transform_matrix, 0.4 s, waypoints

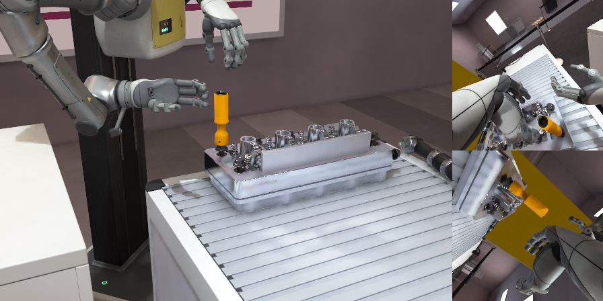R 373 -411 273, 90 -43 5, 43 90 2, 63, tips 12 11 134, 25 90 135, 6 90 135, -11 91 132. L 383 -253 340, 1 -1 -100, -84 54 -1, 66, tips 12 -10 134, 25 -92 135, 6 -92 136, -11 -93 131. Camera 820 -1368 612, -33 86 -39, 94 35 -1
right matrix: 0.059 0.427 0.902 0.373 -0.001 0.904 -0.428 -0.411 -0.998 0.024 0.053 0.273; gripper: 0.063; thumb: 0.012 0.011 0.134; index: 0.025 0.090 0.135; middle: 0.006 0.090 0.135; ring: -0.011 0.091 0.132
left matrix: -0.540 -0.841 0.007 0.383 -0.841 0.540 -0.008 -0.253 0.003 -0.010 -1.000 0.340; gripper: 0.066; thumb: 0.012 -0.010 0.134; index: 0.025 -0.092 0.135; middle: 0.006 -0.092 0.136; ring: -0.011 -0.093 0.131

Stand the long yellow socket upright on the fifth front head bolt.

done
